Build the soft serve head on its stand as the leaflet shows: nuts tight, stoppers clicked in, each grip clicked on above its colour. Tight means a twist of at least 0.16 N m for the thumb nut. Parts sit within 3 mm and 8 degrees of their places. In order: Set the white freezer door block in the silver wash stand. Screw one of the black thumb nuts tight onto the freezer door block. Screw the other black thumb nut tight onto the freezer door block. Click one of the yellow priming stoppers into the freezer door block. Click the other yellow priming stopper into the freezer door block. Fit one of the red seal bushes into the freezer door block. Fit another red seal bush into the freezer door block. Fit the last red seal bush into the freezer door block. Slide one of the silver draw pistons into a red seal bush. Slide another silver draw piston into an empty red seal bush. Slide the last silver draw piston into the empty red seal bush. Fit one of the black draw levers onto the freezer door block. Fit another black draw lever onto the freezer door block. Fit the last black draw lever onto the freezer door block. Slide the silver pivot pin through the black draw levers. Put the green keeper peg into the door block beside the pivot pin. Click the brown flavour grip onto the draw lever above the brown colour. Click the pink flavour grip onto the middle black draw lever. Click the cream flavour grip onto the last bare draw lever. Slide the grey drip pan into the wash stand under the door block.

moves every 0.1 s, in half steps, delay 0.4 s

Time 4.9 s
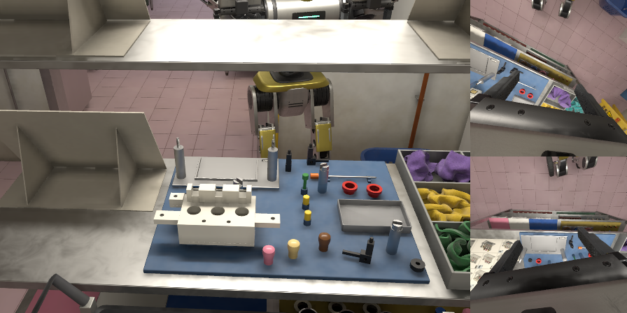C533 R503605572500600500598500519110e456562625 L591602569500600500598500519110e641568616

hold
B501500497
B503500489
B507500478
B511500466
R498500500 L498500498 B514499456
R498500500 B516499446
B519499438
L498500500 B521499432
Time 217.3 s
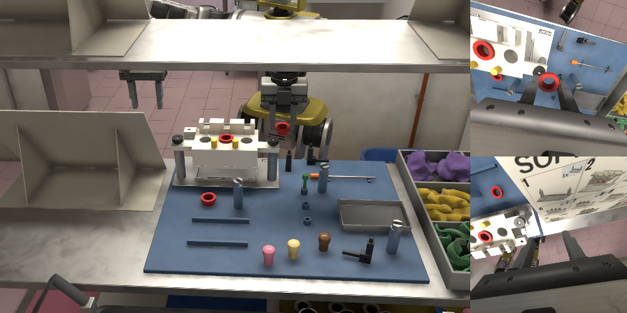C533 R443631519500600499400500507054e423580589 L527641507501600500600500493037e599584508

L472524507
L486528504
L496526502
L502524500
L502520500
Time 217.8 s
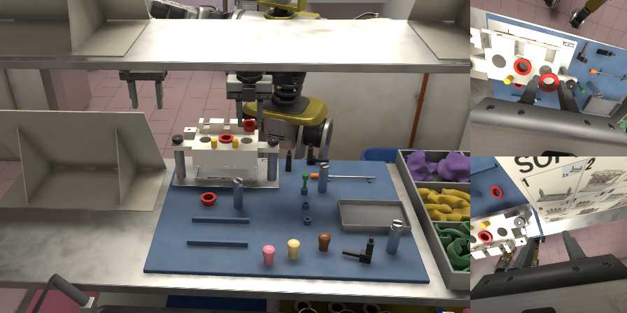C533 R443631519500600499400500507054e423581589 L507643513500600500600500493037e579584507

hold
L500504500
hold
hold
L504500500
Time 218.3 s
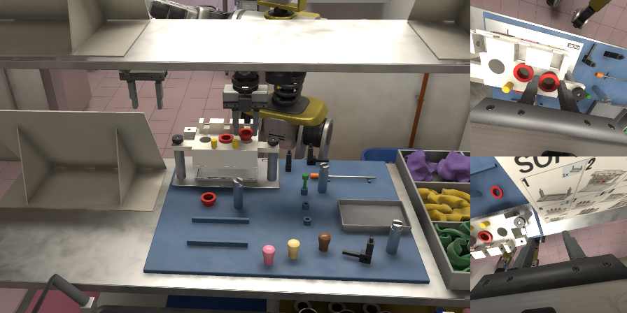C533 R443631519500600500400500507054e423581589 L506649513500600500600500493037e578586506

hold
L504500500
hold
hold
hold
L500500498
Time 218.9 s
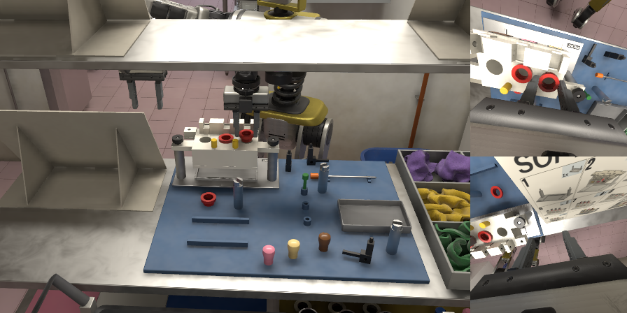C533 R443631519500600499400500507054e423581589 L507649513500600500600500493037e578586506

hold
L498500498
hold
L500500500
hold
hold
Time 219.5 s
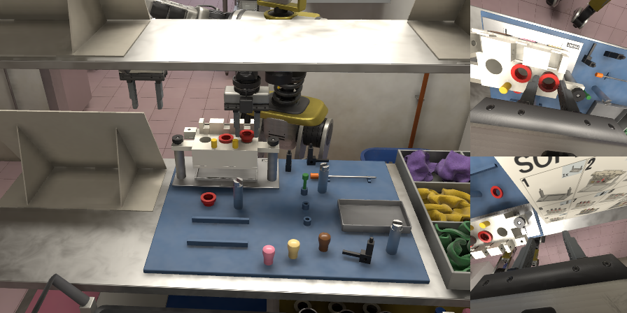C533 R443631519500600499400500507054e423581589 L507649513500600500600500493037e578586506

L500500502
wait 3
L500504500
L500508500
L500510500
L498510500
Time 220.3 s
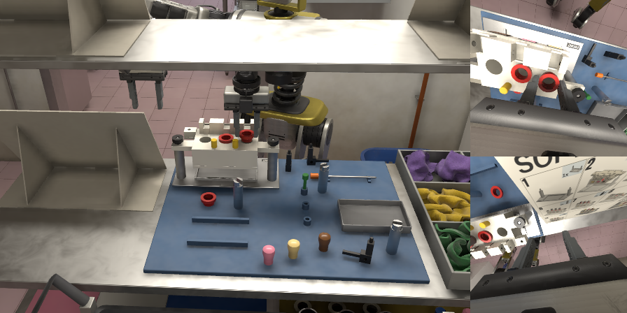C533 R443631519500600499400500507054e423581589 L507649513500600500600500493037e578586506

L498510500
L500508500
L500508500
L502508500
L500506500
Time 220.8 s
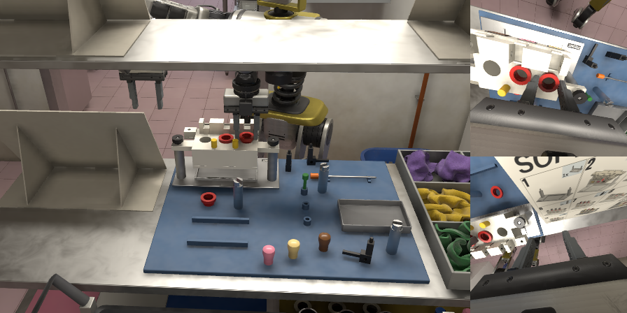C533 R443631519500600499400500507054e423581589 L507651513500600500600500493037e578587506

hold
hold
L500504500500500500515
L500504500500500500507
hold
hold
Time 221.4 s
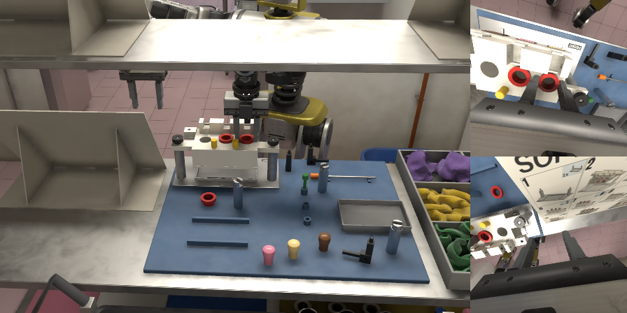C533 R443631519500600499400500507054e423581589 L507653513500600500600500493037e578588506

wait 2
L500494500
L500484500
L498466500
L500454500
L510452496500504500500
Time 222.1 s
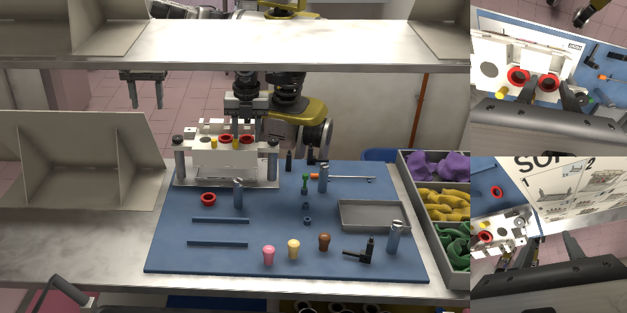C533 R443631519500600499400500507054e423581589 L507653513500600500600500493044e578588506

L524462493500508500500e526480505
R506502494 L540480487500512500500e542488503
R514504490 L555496482500516500500
R529506479 L571504474500520500500
R541508469 L583504471500524500500
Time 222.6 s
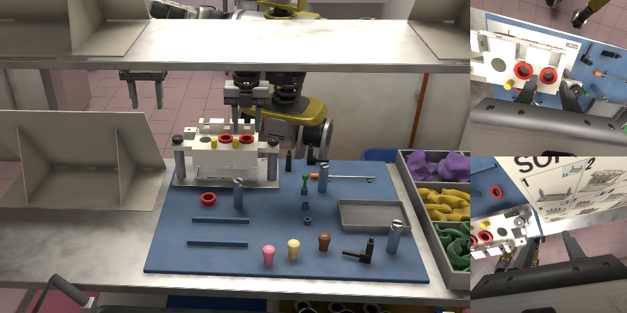C533 R443631519500600499400500507054e423580589 L508643512500600500600500491044e581584507

R555512462 L591504469500526500500
R565512456 L591502469500528500500
R570512452 L591502471500528498500e583516521
R568514452 L589502471500526498500e577514526
R564518452 L579504473500522498500
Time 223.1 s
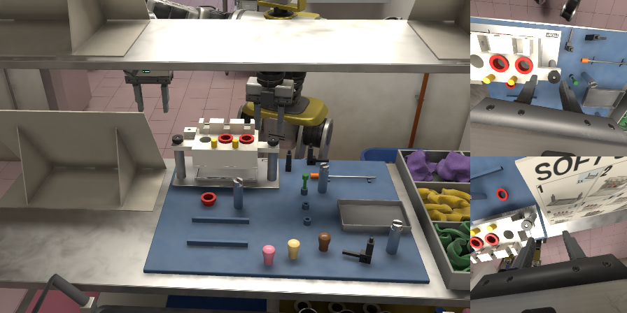C533 R449632515500600500400500507054e426581584 L523642507499600500597501476044e596586507

R560524452 L569512478500520500500
R554528448 L553528482500516500500
R548532448 L540546487500512498500
R544536447 L524552491500508498500
R540540449 L514550494500504500500
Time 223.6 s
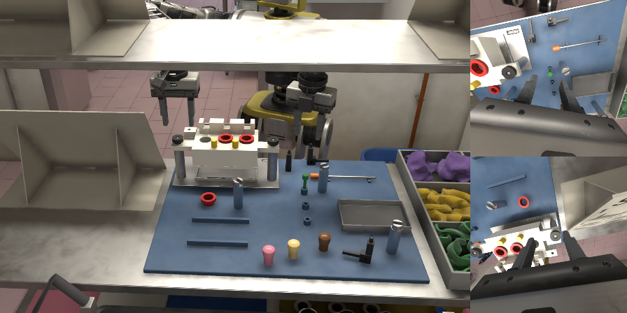C533 R466636503500600500400500507054e438582569 L547643499500600500589500454044e618591513

R531548457 L508536496500502500500
R521556469 L504524496500502500500
R511562482
R506564492 L500504500
R502564500
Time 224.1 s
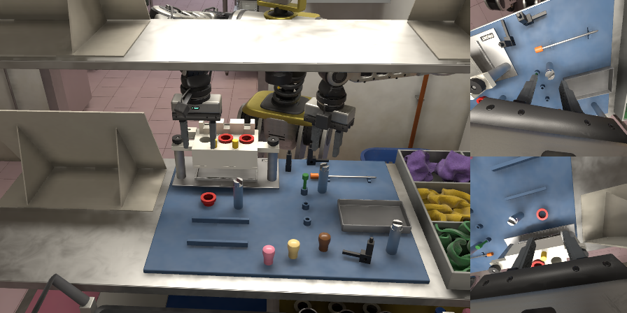C533 R480646488500600500400500507054e457591555 L557655496500600500583500444044e626598516

R500562502
R498558500
R498552498
R498538498
R500524498
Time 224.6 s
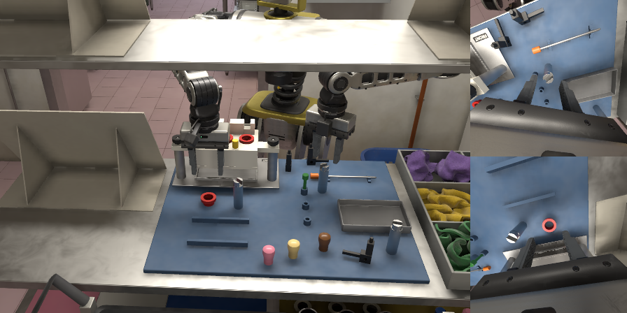C533 R482661485500600500400500507054e459599553 L557657496500600500583500444044e626599516

R500512500
R500504500
hold
hold
hold
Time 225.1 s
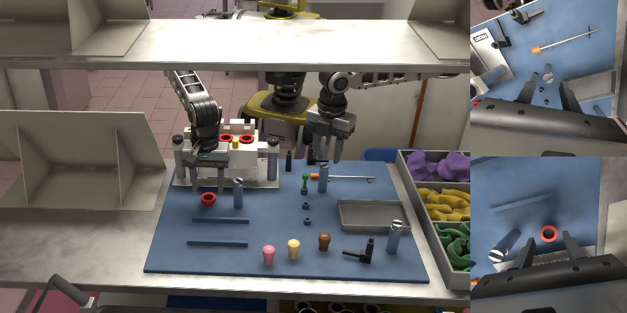C533 R482673484500600500400500507054e459605552 L557657496500600500583500444044e626599516

hold
hold
R500498498
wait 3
R502508502
R502514504
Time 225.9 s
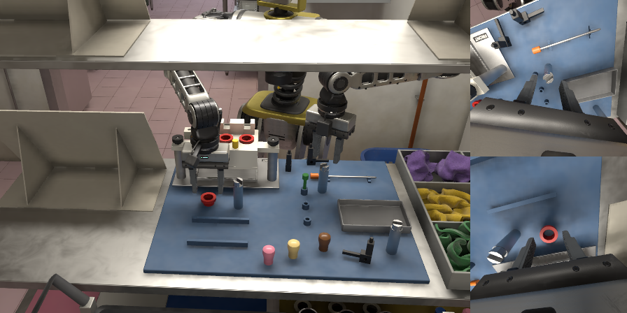C533 R482673484500600499400500507054e459605552 L557657496500600500583500444044e626599516

R500522504
R500528502
R500526502
R500516500
R500506500
hold
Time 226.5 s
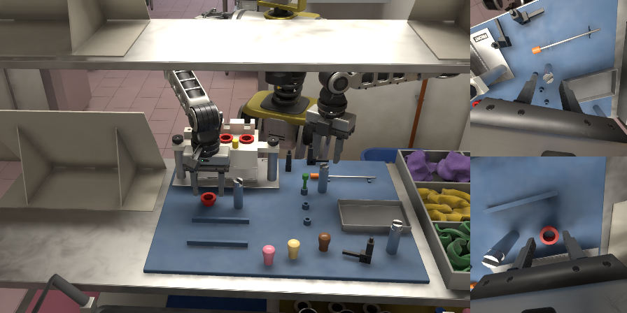C533 R482676485500600499400500507054e459606552 L557657496500600500583500444044e626599516

hold
R500500500
R500500500500500500494
hold
R500500500500500500494
hold
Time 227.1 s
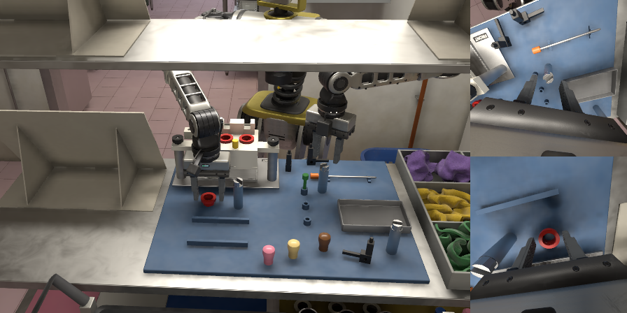C533 R482679485500600499400500507054e459608552 L557657496500600500583500444044e626599516

R500500500500500500494
hold
R500500500500500500494
hold
R500500500500500500494
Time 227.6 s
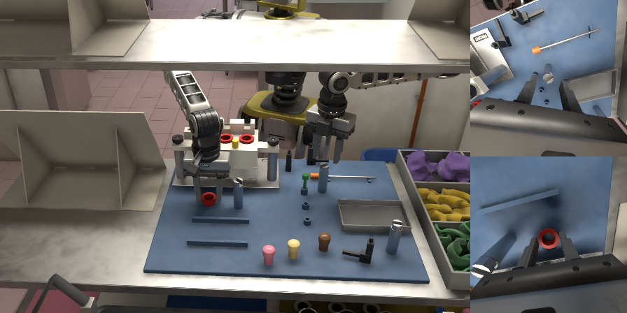C533 R482679485500600499400500507039e459608552 L557657496500600500583500444044e626599516

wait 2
R500492500
R502480500
R500466500e500474500
R500458500
R500452500
R498450502 L500500500
R496438502
R494426504
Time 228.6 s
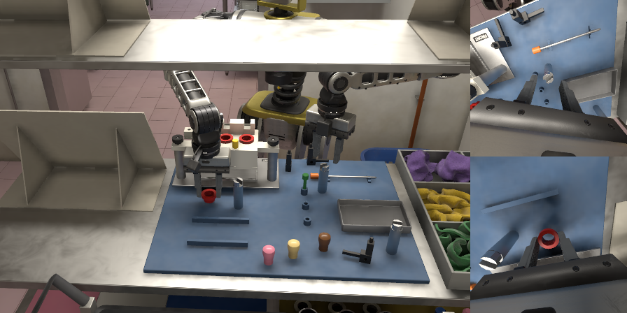C533 R482674485500600499400500507039e459604552 L557657496500600500583500444044e626599516

R496414508
R495410516
R497418536
R494432558
R494458578
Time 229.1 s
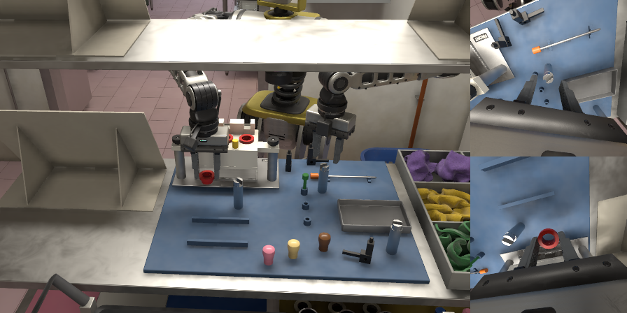C533 R481658485500600499400500507039e457595554 L557657496500600500583500444044e626599516

R495480588
R497496584
R498502574
R500512556
R499524538e481498519
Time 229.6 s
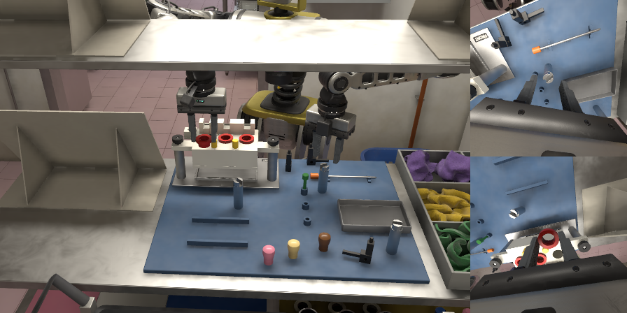C533 R480641497500600499400500507039e448584562 L557657496500600500583500444044e626599516

R499532518e492504506
R500532506
R500526500
R500522500
R502512500
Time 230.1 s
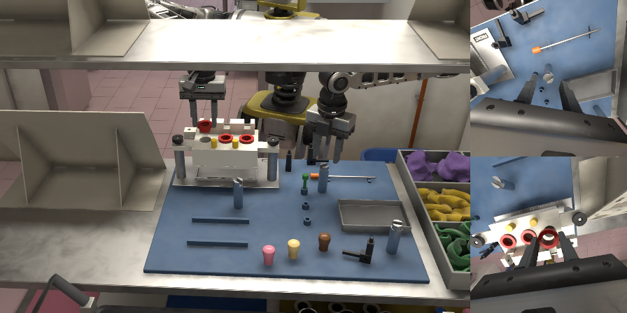C533 R480642514500600499400500507039e437581572 L557657496500600500583500444044e626599516

hold
hold
R500500500
hold
R498502502
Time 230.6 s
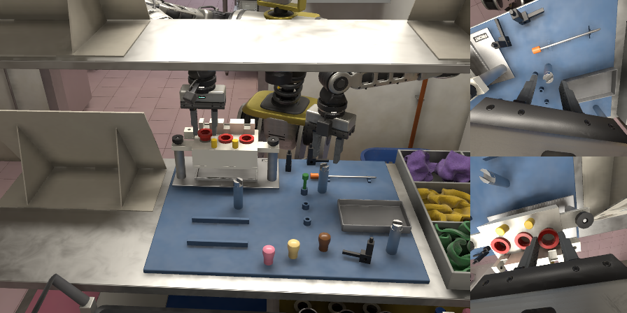C533 R480649515500600500400500507039e436583571 L557657496500600500583500444044e626599516

R496504502
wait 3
R502502500
R502506500
R502510500
R500510500
R500510500
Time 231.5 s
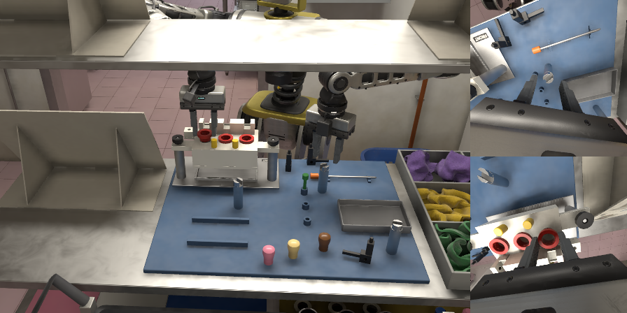C533 R479649515500600499400500507039e435583572 L557657496500600500583500444044e626599516

R500508500
R500508500
R500508500
R500506500
hold
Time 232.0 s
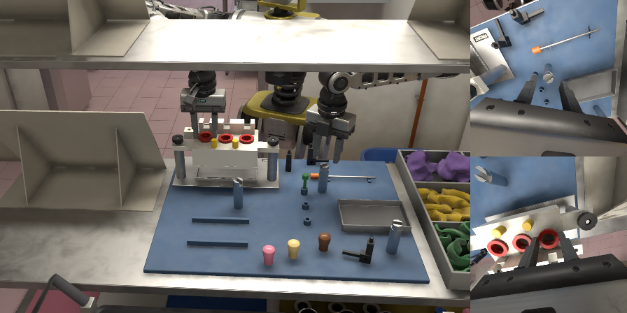C533 R480652515500600500400500507039e435584571 L557657496500600500583500444044e626599516

hold
R500502500500500500514
R500502500500500500505
hold
hold
hold
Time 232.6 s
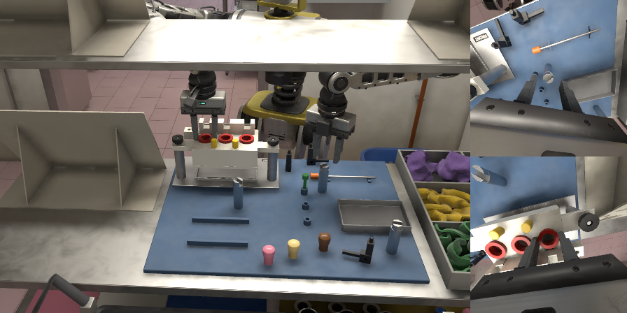C533 R480653515500600499400500507039e435585571 L557657496500600500583500444044e626599516

hold
R500492500500500500497
R500482500
R500464500
R502454498
R506456492500496500500
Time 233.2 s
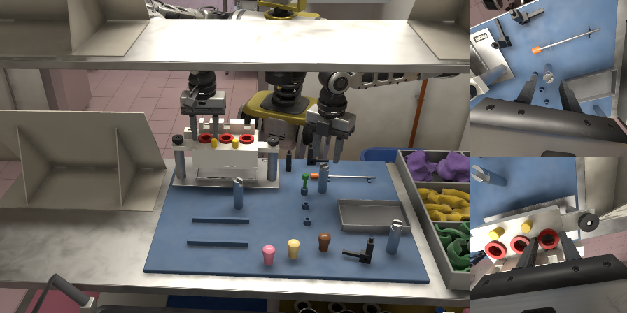C533 R480652515500600500400500507040e435584571 L557657496500600500583500444044e626599516

R511468484502488500500
R517484473500482500500
R523500463500476500500
R530508453500470500500
R534508445500466500500
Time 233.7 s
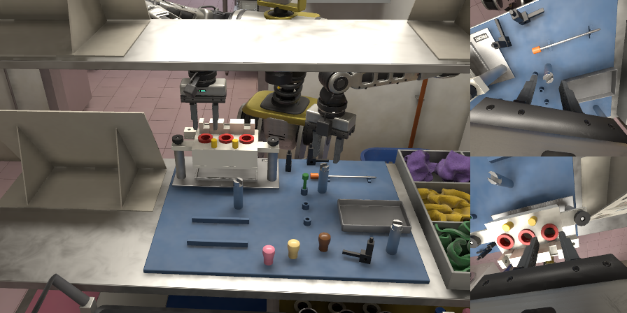C533 R481643514500600500400500503040e437581571 L557657496500600500583500444044e626599516

R536506441500464500500
R536506441500464500500
R536504441498464500500
R536504441498464500500
R534506447498468500500
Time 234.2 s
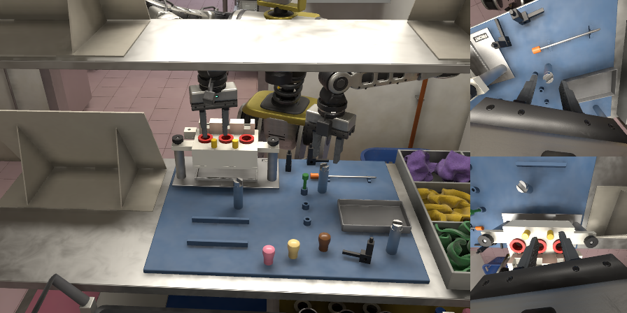C533 R488643502500600500402500479040e446584563 L557657496500600500583500444044e626599516

R529510455498472500500
R523524461500476500500
R519540467500482500500
R515552476498488500500
R509552484498494500500
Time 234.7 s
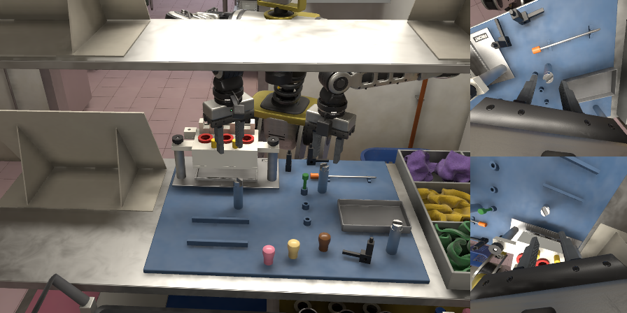C533 R498645486500600500415500448040e467592552 L557657496500600500583500444044e626599516

R504540490
R504526492500498502500
hold
hold
R500500500
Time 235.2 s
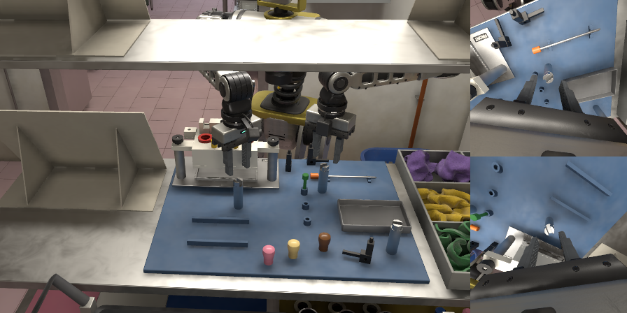C533 R501656481500600500421500439040e475599549 L557657496500600500583500444044e626599516

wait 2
R500500500
R500502500
R498508500
R498516500
R498522500
R498528500
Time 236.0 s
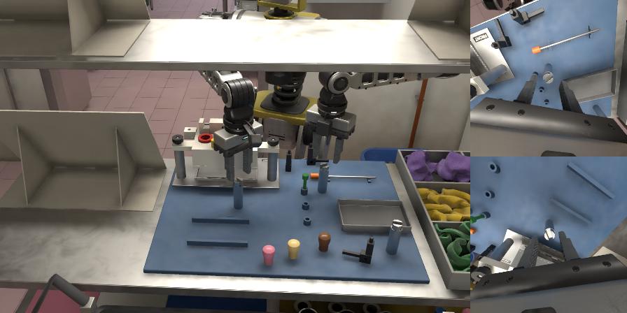C533 R501658480500600500421500439040e478602548 L557657496500600500583500444044e626599516

R498530500
R498526500
R498518498
R500510498
hold
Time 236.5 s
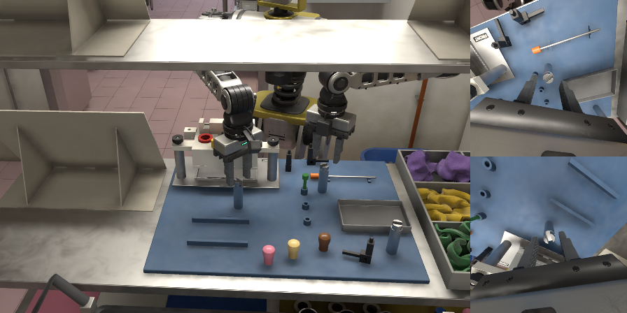C533 R501664480500600500421500439040e477605548 L557657496500600500583500444044e626599516

hold
R500500500
hold
R500500500500500498460
hold
